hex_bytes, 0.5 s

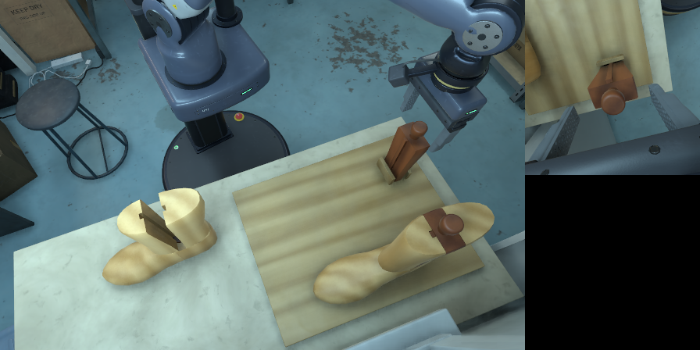R 255 510 341, 0 100 0, -35 0 94, 85. Base. Camera 708, -6 90 44, 100 7 0

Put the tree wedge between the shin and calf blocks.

7ED8068628008008003AB800800800
